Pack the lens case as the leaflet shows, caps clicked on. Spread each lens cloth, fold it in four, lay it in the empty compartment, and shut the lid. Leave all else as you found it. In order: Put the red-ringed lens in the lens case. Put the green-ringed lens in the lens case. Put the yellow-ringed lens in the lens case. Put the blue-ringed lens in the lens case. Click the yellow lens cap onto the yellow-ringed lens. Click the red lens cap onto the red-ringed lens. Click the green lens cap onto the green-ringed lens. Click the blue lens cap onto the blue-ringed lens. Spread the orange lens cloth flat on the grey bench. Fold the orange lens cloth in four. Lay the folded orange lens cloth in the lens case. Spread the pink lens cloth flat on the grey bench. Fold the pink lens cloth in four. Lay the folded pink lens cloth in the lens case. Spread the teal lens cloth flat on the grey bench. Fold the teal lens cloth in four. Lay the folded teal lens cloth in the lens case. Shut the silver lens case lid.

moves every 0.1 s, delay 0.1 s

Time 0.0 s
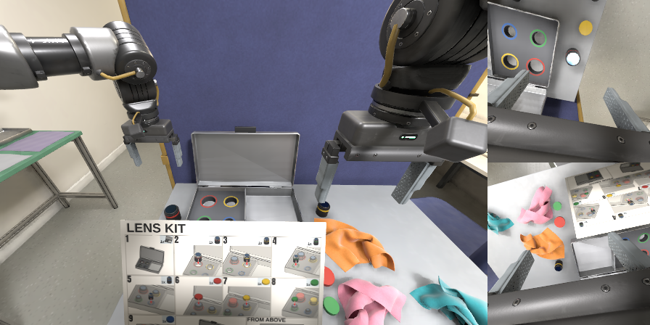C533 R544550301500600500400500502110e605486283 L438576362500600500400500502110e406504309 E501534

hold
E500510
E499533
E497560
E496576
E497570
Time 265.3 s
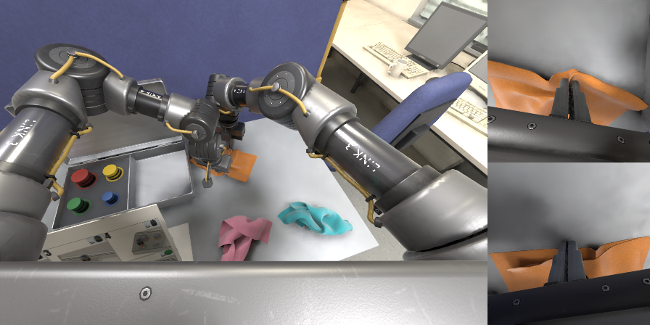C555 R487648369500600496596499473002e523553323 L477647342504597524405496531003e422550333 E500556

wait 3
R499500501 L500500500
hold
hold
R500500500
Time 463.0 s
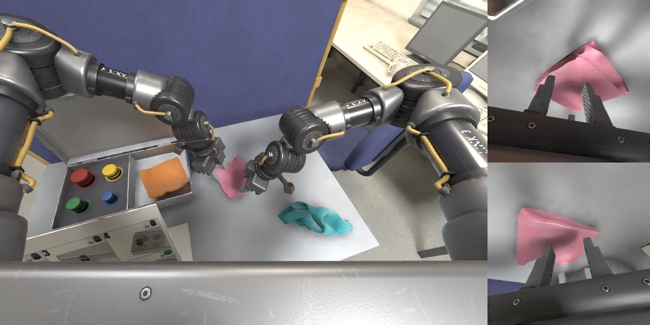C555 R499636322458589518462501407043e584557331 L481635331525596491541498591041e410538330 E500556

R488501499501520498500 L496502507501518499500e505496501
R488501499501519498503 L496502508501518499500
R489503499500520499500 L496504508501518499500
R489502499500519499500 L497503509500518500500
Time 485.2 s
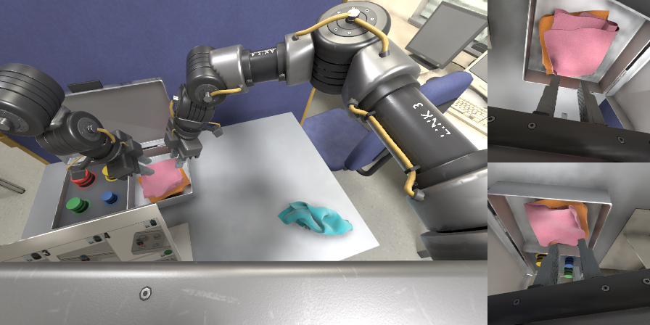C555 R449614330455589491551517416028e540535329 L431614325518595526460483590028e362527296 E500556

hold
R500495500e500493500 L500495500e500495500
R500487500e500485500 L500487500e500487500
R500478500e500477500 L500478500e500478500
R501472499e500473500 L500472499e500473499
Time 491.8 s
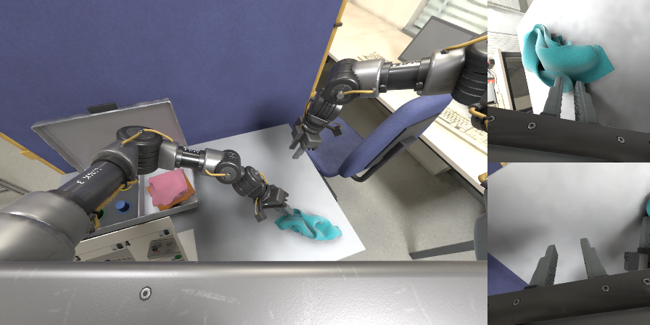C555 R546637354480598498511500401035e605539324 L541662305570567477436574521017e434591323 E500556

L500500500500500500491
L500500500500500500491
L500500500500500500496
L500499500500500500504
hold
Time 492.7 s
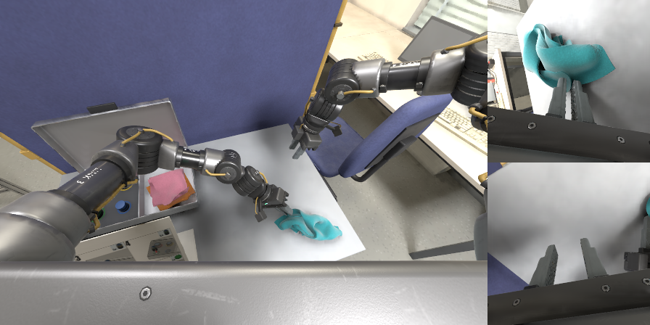C555 R546637354480598498511500401035e605539324 L541662305570567477436574521002e434591323 E500556

L499500500500500500495
hold
hold
hold
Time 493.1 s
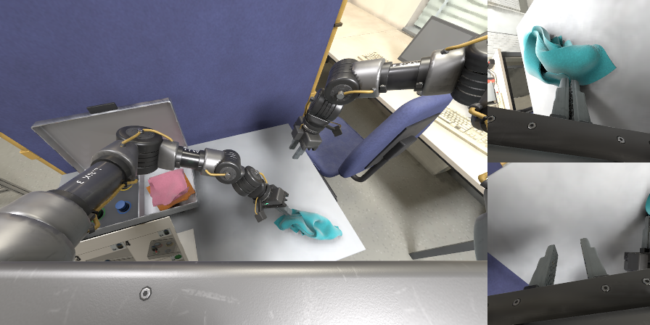C555 R546637354480598498511500401035e605539324 L541662305570567477436574521002e434591323 E500556

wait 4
L498493501501500500500
L495485503502501500500
L491477505503501500500
L489473506503502501500e489476510
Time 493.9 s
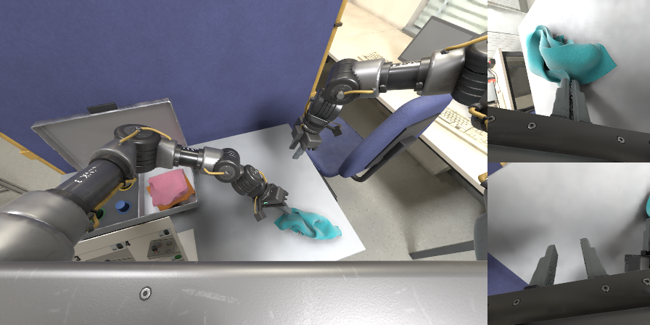C555 R546637354480598498511500401035e605539324 L540659306570568477436574522002e433589324 E500556

L487468508504502501500e489470512
L486466509506504502500
L486466510509505502500
L486465511511506503500
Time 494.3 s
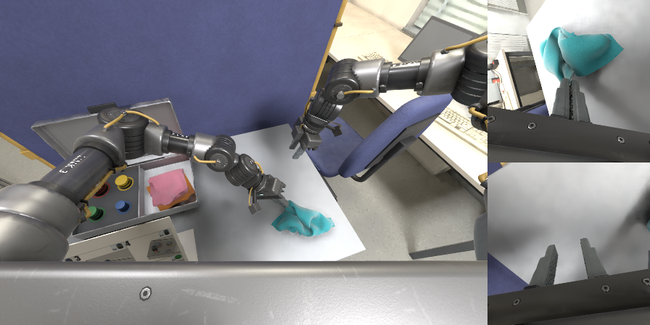C555 R546636354480598498511500401035e605539324 L535647309568570479436571528002e429579328 E500556

L486466511513507504500
L487466512513507504500
L487466512513507504500e498455507
L486465513513507504500
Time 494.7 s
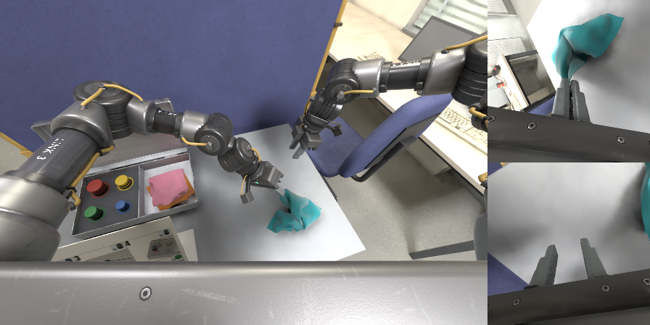C555 R547636354480598498511500401035e605539324 L530634313564576486436562545002e426564332 E500556

L486464513514508504500
L486465513514507504500
L486466513513507503500
L484467513513507503500
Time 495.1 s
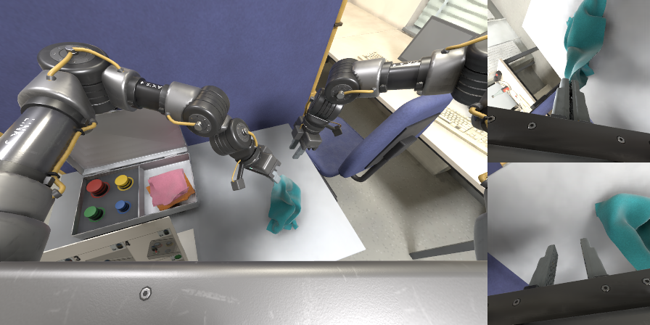C555 R546636354480598498511500401035e605539324 L524619319558581495439548563002e424544333 E500556

L482468514513507504500e491460495
L480468514513507504500e489460493
L480469515513507504500e487464492
L480469515513507504500e485468491
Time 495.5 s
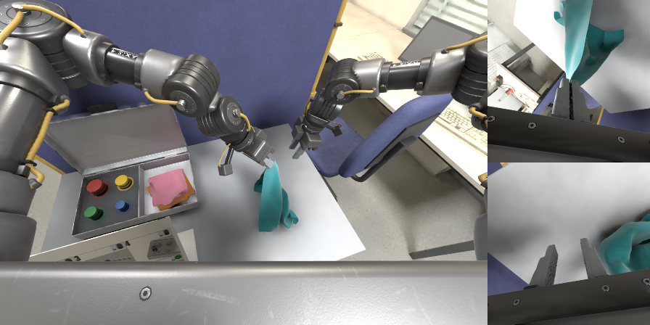C555 R546636354480598498511500401035e605539324 L518608324555583503443535574002e421533331 E500556

L479468516513507504500e485468489
L479469515513507503500e484468487
L479469515513506503500e483470486
L480468515513506504500
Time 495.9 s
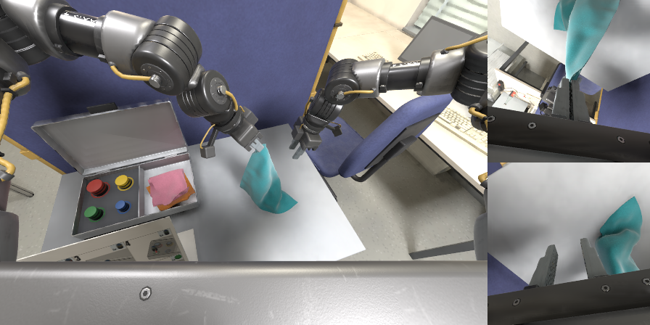C555 R546637354480598498511500401035e605539324 L510596330552584513449519584002e415520327 E500556

L480468516513507504500
L479469517514507504500
L480473515513507503500
L482477514512506503500
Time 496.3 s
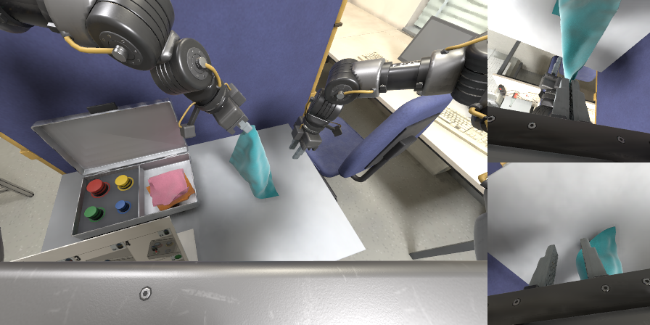C555 R546637354480598498511500401035e605539324 L501582337550583525457498590002e406509320 E500556

L486483511510505503500
L490488508507503502500
L495493505504502501500
hold
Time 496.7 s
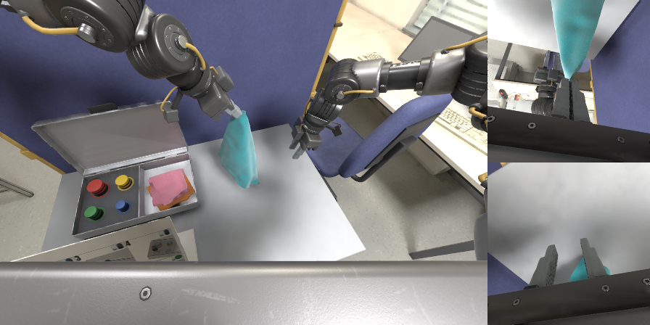C555 R547636354480598498511500401035e605539324 L496576341549581532463486592002e402506317 E500556

hold
hold
hold
hold
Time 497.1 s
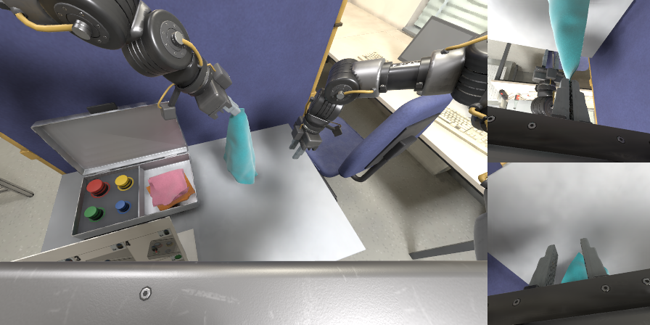C555 R547636354480598498511500401035e605539324 L496576341549581532464486592002e402506317 E500556

hold
hold
hold
hold
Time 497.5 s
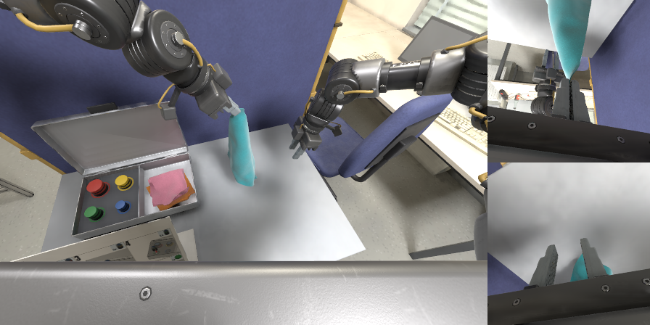C555 R546636354480598498511500401035e605539324 L496576341549581532464486592002e402506317 E500556

hold
hold
hold
hold
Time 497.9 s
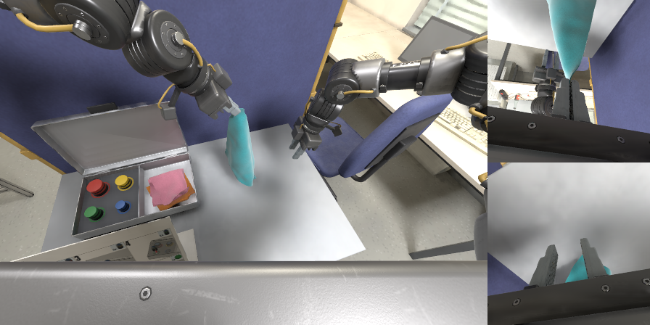C555 R546636354480598498511500401035e605539324 L496576341549581532464486592002e402506317 E500556

hold
hold
hold
hold
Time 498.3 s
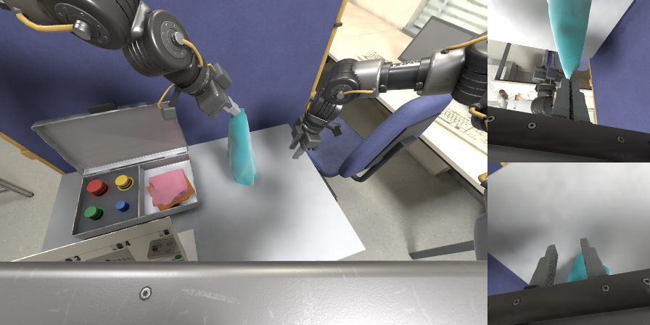C555 R546636354480598498511500401035e605539324 L496576341549581532464486592002e402506317 E500556

hold
hold
hold
hold
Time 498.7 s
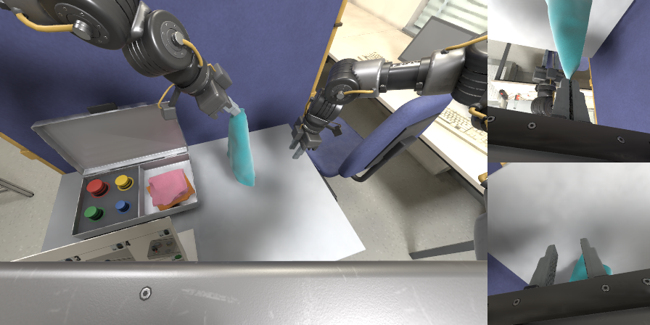C555 R546636354480598498511500401035e605539324 L496576341549581532464486592002e402506317 E500556

hold
hold
hold
hold
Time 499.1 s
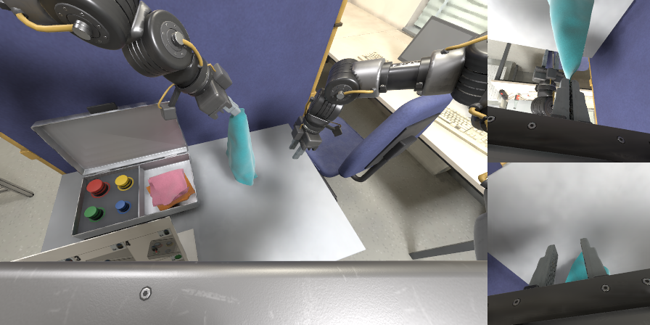C555 R546636354480598498511500401035e605539324 L496576341549581532464486592002e402506317 E500556

hold
hold
hold
hold
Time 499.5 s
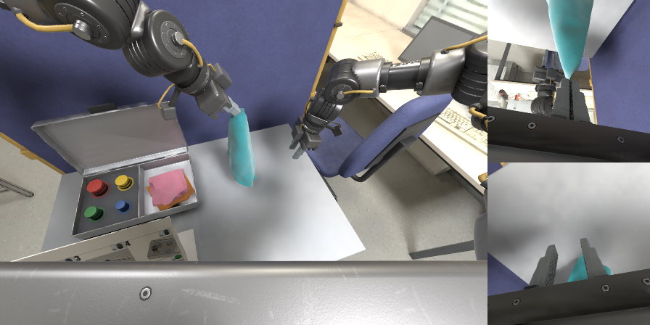C555 R546636354480598498511500401035e605539324 L496576341549581532464486592002e402506317 E500556

hold
R499500500500500502500 L500499499501503502500
R498500500499499504500 L500499499503507503500
R497500499499499505500 L500499499504512505500
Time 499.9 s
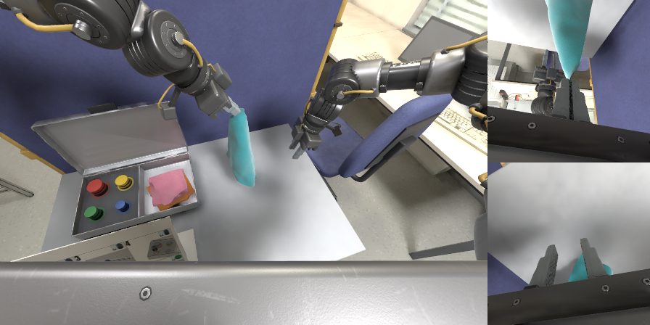C555 R546636354479598498511500401035e605539323 L496576341549581531465485592002e402506317 E500556

R495500499499499507500 L499499498505516506500e499497498
R494501499499499508500 L498499498505518507500
R494501499498498508500 L498499498506518507500
R494501499498498508500 L499498499506518507500
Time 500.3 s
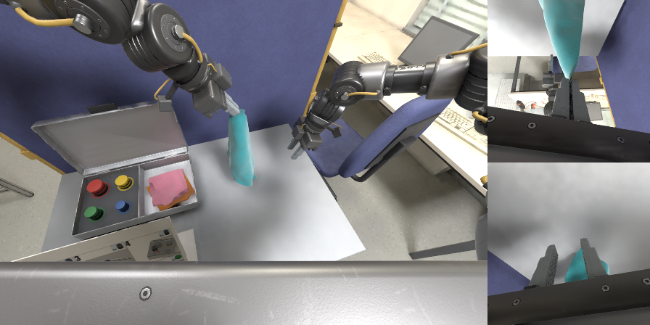C555 R545637354471596496513500401035e608541322 L495575341548583527485477596002e402505317 E500556

R494500500499499508500 L499498499506518507500
R494500499499499508500 L499498499505519507500
R494500499499499508500 L499498499505518507500
R494500499498498508500 L498498499506518507500e505492497
